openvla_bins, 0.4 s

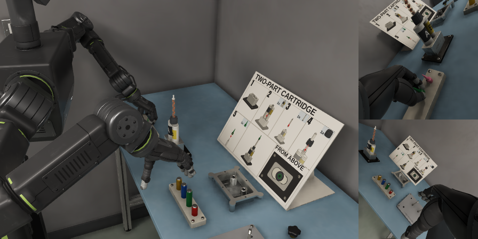R -31 123 765, 0 87 50, 85 -27 46, 81, tips 13 -10 103, 18 89 104, 3 90 105, -11 90 102, -24 88 86. L -127 17 1436, 0 87 50, -100 -4 8, 5, tips 13 -30 104, 20 -45 105, 5 -49 105, -8 -33 50, -18 -33 45. Camera 772, 0 -87 -50

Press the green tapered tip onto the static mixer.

128 128 128 128 128 128 255 128 128 128 128 128 128 128 128 128 128 128 128 128 128 128 130 111 119 128 129 129 0 128 128 128 128 128 128 128 128 128 128 128 127 128 128 127
